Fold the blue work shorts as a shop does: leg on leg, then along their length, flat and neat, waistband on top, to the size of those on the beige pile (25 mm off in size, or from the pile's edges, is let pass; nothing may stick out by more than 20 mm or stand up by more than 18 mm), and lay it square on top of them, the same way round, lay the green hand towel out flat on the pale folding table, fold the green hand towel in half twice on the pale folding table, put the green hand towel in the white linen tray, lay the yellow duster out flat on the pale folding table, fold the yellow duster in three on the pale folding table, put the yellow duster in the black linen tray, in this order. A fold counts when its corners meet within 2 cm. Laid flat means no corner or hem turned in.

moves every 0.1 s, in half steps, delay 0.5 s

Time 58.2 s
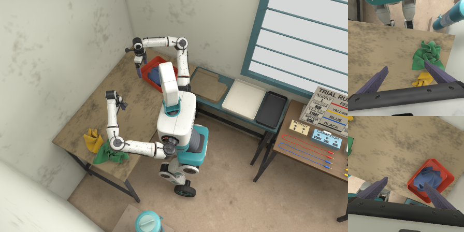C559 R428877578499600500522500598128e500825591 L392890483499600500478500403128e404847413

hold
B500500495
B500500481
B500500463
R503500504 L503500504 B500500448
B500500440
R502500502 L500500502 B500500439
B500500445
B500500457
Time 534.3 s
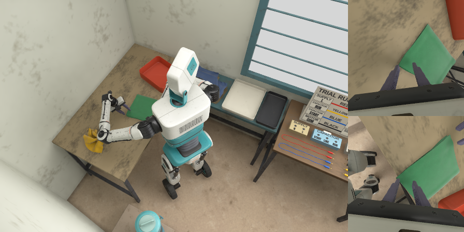C559 R452936505488596525460473587046e496858553 L390935525531594515582466545046e375875440

R500490502498500498500
L500500500
R498500500500500500500
R501502504500500502503 L504500501502498498505
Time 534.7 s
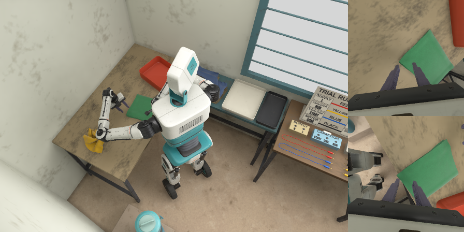C559 R452926506490598516456481588046e500853558 L389925525522597512578475557046e374871442

R509506521505498503500 L519504505506488497500
R516508538509494505505 L533508507510478499500
R519508546511492506500 L540508510512472498500
R519508548511492508503 L540508510512470496503
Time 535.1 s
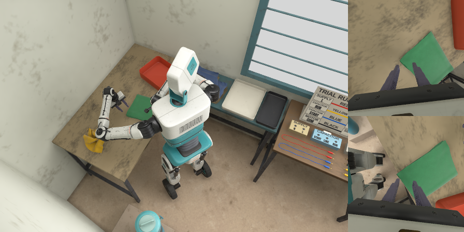C559 R452925506491598515455483588046e500853558 L389924525521597512578476558046e374870442

R519508548511494508500 L540508510512470496500
R519506546511494508503 L540508508514470496503
R519508546511494506500 L540508508514470496500
R519508546511492506503 L539508506512472496503
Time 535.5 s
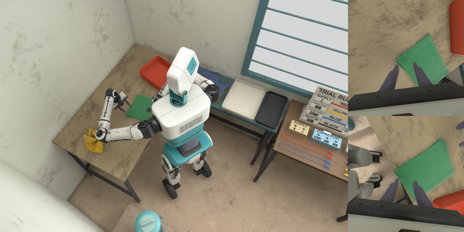C559 R454926513486597519453476585051e505852562 L395926526520596521568471567051e374872438

R519508546511492506500 L539508506512472496500
R519508546511494508500 L540506508512470496503
R519508546511494508500 L540506508512470496500e506518497
R517508546511492506505e539490514 L540508508512470496500
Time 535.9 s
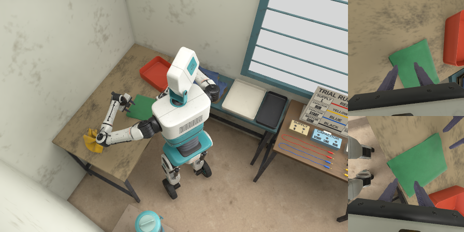C559 R459928523479594526451467580057e513851567 L403927528516593534551463578057e376875433

R517508548511492506500 L540508508512470498500
R519506548511494508503 L540508508514472498505
R519506546511494508500 L537508507514472496500
R517506546511494506500 L537506507512470496503
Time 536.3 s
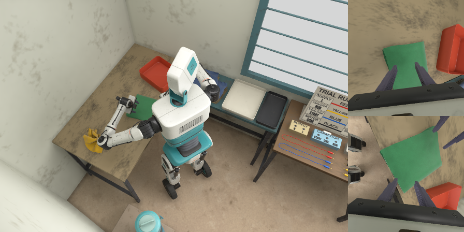C559 R463930533472590533449457574060e522850571 L412929530510589545532454583063e377879431

R517508548511494506500 L539506506512470496500
R519508548511492508505 L537508507512470496500
R521506545511492508500 L537508505512470498500
R519506546511494506503 L537506505512470498505
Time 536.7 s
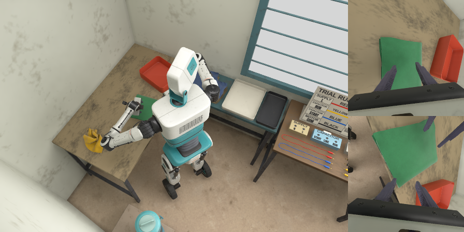C559 R467931543465585539447448567068e532848574 L421931531501584554512446583068e381886432

R517506546511494506500 L537508505512470498500
R517506544511494506500e566516498 L535506505512474496500
R512504527507496505500 L521502503508484499500
L506500501
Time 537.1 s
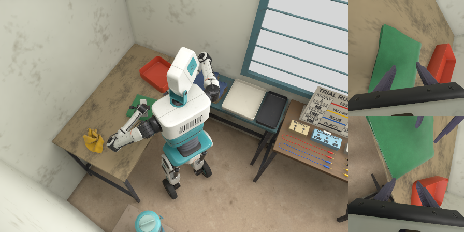C559 R471933553458580543447440560073e544848576 L429932533490579561492438578071e390897436

R500500500
hold
hold
B500500504
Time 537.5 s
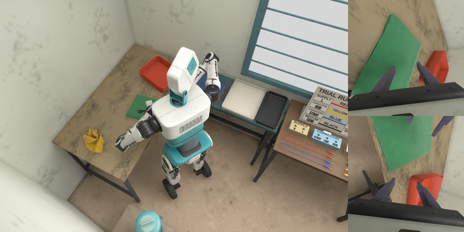C559 R474934562453575547448433553076e556850575 L436933534480574564477433570076e399905440

B500500510
B500500517
B500500525
R498500500 B500500532
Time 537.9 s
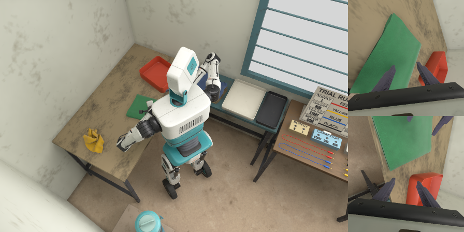C559 R474934562453574547448433553076e556850575 L436933533480574564477433570076e400905440

B500500538
L500502498500498500500 B500500545
B500500551
L500500500 B500500556
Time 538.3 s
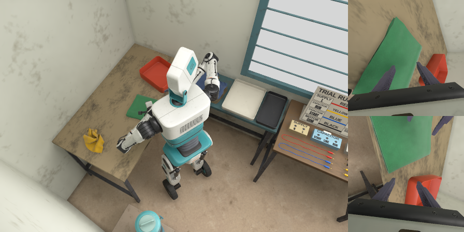C559 R469934560450574545445433550076e550850578 L432933530477574563474433569076e401905435

B500500561
R498500500500498500500 B500500567
L500500498 B500500571
B500500574
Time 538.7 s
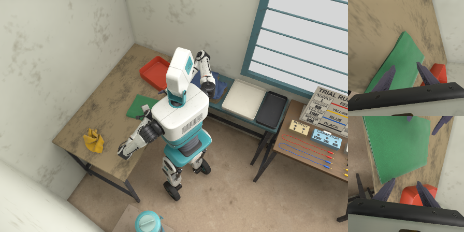C559 R457934556446574539440433544076e539850581 L424933521469574560466433566076e403905425

B500500577
B500500580
B500500582
B500500583
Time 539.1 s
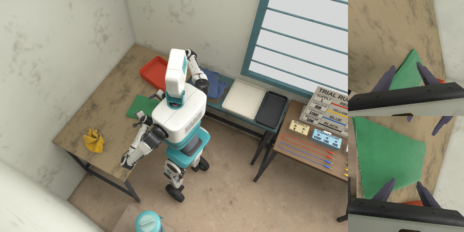C559 R436934543438574526431433529076e508850586 L412933502457574552452433556076e413905402

R502498498 B500500584
B500500584
R500500500 B500500583
B500500582
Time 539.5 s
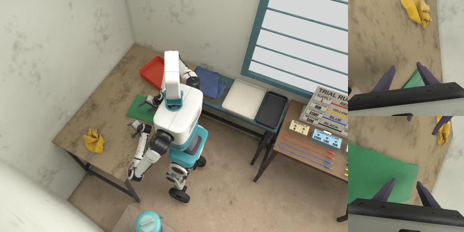C559 R417934524434575510426433512076e477850583 L403933478446574540440433543076e429905382

B500500580
B500500577
B500500574
B500500571
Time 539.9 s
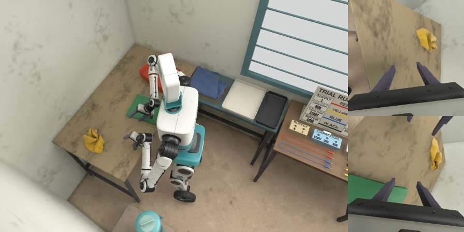C559 R403934500434575493426433493076e445850572 L401933452438574525431433527076e450905365

B500500567
B500500562
B500500556
L498500500 B500500550
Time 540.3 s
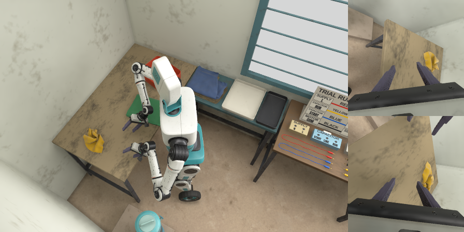C559 R396934475437575478430433476076e420850555 L405933428433574509427433510076e473905355

B500500545
R500500502 B500500539
B500500532
B500500524
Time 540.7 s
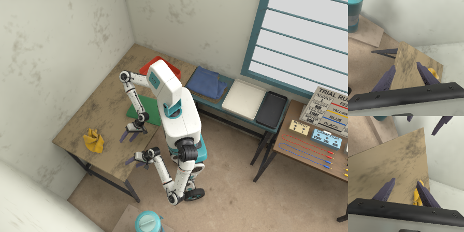C559 R394934454443575466435433463076e402850537 L412933410433574497426433496076e493905351

L500500502 B500500517
R500500502500502500500 B500500510
B498500504
B489500500
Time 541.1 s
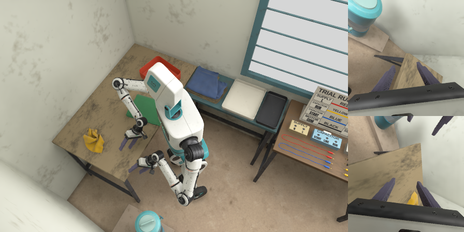C559 R395934441447575459441433455076e393850524 L418933399434574488427433487076e505905350

B475500500
B461500500
B450500500
B443500500
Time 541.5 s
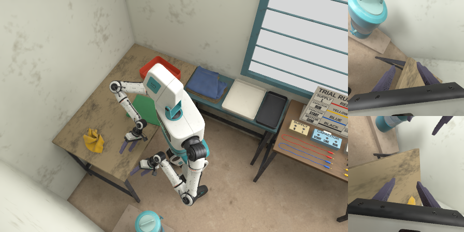C559 R396934437448575458442433453076e391850520 L420933396434574486428433484076e509906350

B443500501
B448500501
B457500500
B470500500
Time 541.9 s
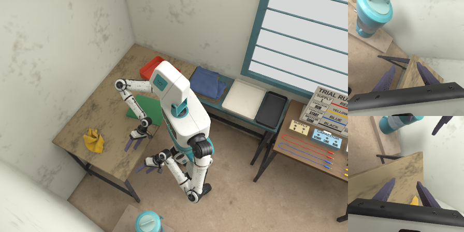C559 R410934444448575458442433454076e405850527 L434933403434574486428433484076e523906357

B486500500
B498500497
B502500489
B500500479
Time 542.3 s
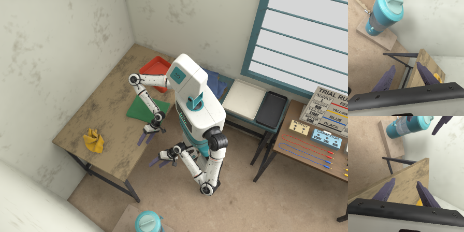C559 R430934454448574458442433454076e425850537 L455933413434574486428433484076e544906367

R500498502 L500498502500502500500 B499500469
B498500459
L498500500 B498500450
R500500502 L498500502 B498500443
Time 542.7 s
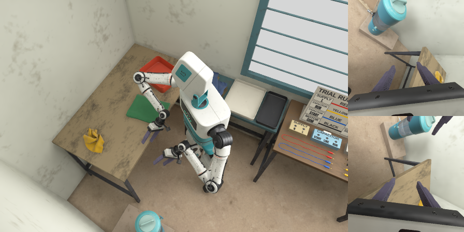C559 R433934457448575459441433454076e429851540 L456933415434574487427433485076e545906368

B498500436
B497500430
B497500426
B498500423
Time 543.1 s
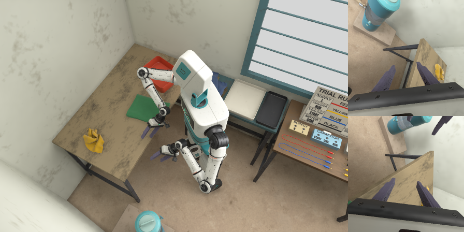C559 R432934470443575465436433462076e439850553 L450933426433574495426433494076e533905369

B498500421
B498500420
B497500421
B497500423
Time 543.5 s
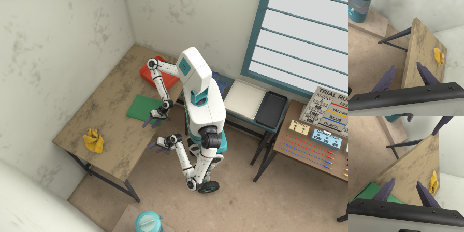C559 R435934493437574478430433476076e458850573 L444933447434574509427433510076e512905374

B498501426
B498501430
B498500436
B499500443
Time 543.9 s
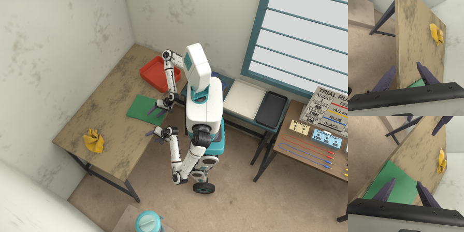C559 R443934519434574493426433493076e486850591 L441933471438574525431433527076e490906384

B499500451
B499500459
B499500469
B499500479
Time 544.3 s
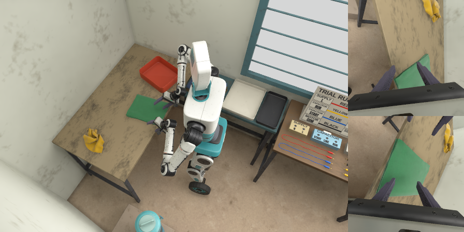C559 R456934539434574508426433509076e513850600 L443933493444574538438433541076e473906397

R498500498 L500500498 B499500489
hold
L500500498
hold
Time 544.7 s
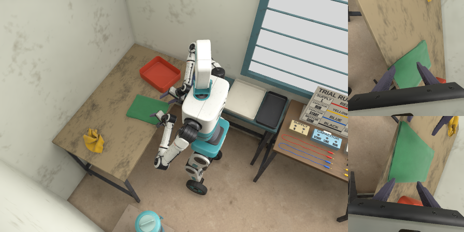C559 R466934550435574516428433519076e529850603 L447933506450574544444433549076e464906407

hold
hold
R521524489500496500500e516536502 L522524485500502500500
R539546478500492500500e527564502 L544548469500506500500
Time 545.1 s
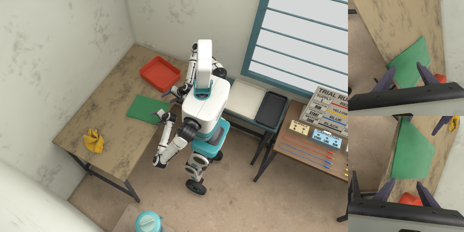C559 R467934551436574517428433520076e532850603 L448933507451574545445433550076e463905408

R545552477500492500500e535570501 L550554466500508500500
R537548480500492500500 L540550470500508500500
R526542486500492502500e534542499 L527542480500506500500
R517538491500492500500e536538499 L518538487500506500500
R508532497500494500500 L509532495
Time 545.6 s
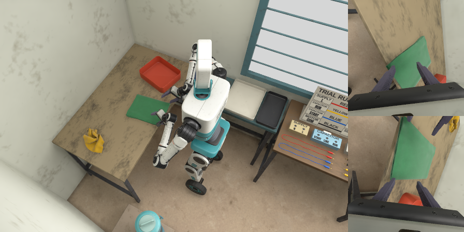C559 R470937549436575516428434519076e534857604 L451937505451574546445433550076e466906403

R500528500 L502530498
R494526501 L494526503
R490522503 L493522507
R483518507 L487518510
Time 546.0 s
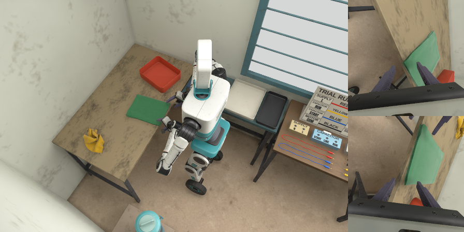C559 R477947545434574513427433514076e542868603 L459947500453574549449433553076e470904395

R479514509 L482512513
R487508506 L487506508
R496504503 L494504503
hold
